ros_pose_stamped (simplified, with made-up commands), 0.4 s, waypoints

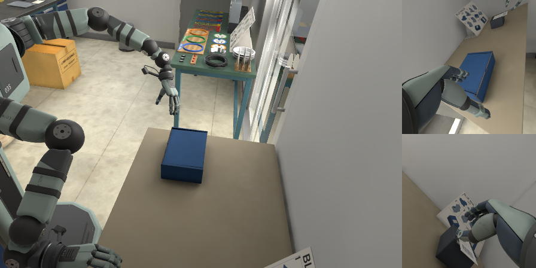R 479 -486 954, 73 -11 -67, 66 -10 74, 35, tips 13 16 104, 17 63 106, 4 63 105, -11 64 102. L 606 150 996, -26 -22 -94, -65 76 0, 81, tips 12 10 103, 18 -88 104, 3 -90 105, -11 -90 102. Base. Camera 607 -808 1628, 13 77 -62, 99 -10 9
right_pose: {position: {x: 0.4790, y: -0.4856, z: 0.9542}, orientation: {x: 0.694, y: 0.595, z: 0.265, w: 0.306}}
right_gripper: {position: 0.0349}
right_thumb: {thumb_x: 0.0125, thumb_y: 0.0156, thumb_z: 0.1045}
right_index: {index_x: 0.0174, index_y: 0.0629, index_z: 0.1056}
right_middle: {middle_x: 0.0035, middle_y: 0.0632, middle_z: 0.1051}
right_ring: {ring_x: -0.0106, ring_y: 0.0637, ring_z: 0.1021}
left_pose: {position: {x: 0.6059, y: 0.1503, z: 0.9955}, orientation: {x: 0.338, y: -0.925, z: 0.061, w: 0.161}}
left_gripper: {position: 0.0806}
left_thumb: {thumb_x: 0.0125, thumb_y: 0.0102, thumb_z: 0.1032}
left_index: {index_x: 0.0180, index_y: -0.0885, index_z: 0.1045}
left_middle: {middle_x: 0.0028, middle_y: -0.0898, middle_z: 0.1053}
left_ring: {ring_x: -0.0108, ring_y: -0.0903, ring_z: 0.1020}
base: {forward: 0.0000, left: 0.0000, turn_left: 0.000}

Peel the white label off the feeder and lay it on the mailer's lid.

right_pose: {position: {x: 0.4521, y: -0.5760, z: 0.9209}, orientation: {x: 0.695, y: 0.594, z: 0.263, w: 0.308}}
right_gripper: {position: 0.0352}
right_thumb: {thumb_x: 0.0127, thumb_y: 0.0158, thumb_z: 0.1045}
right_index: {index_x: 0.0174, index_y: 0.0621, index_z: 0.1051}
right_middle: {middle_x: 0.0035, middle_y: 0.0633, middle_z: 0.1051}
right_ring: {ring_x: -0.0106, ring_y: 0.0635, ring_z: 0.1021}
left_pose: {position: {x: 0.6058, y: 0.1500, z: 0.9953}, orientation: {x: 0.338, y: -0.925, z: 0.061, w: 0.161}}
left_gripper: {position: 0.0803}
left_thumb: {thumb_x: 0.0126, thumb_y: 0.0096, thumb_z: 0.1037}
left_index: {index_x: 0.0181, index_y: -0.0887, index_z: 0.1040}
left_middle: {middle_x: 0.0028, middle_y: -0.0900, middle_z: 0.1053}
left_ring: {ring_x: -0.0110, ring_y: -0.0903, ring_z: 0.1021}
base: {forward: 0.0000, left: -0.0001, turn_left: 0.000}
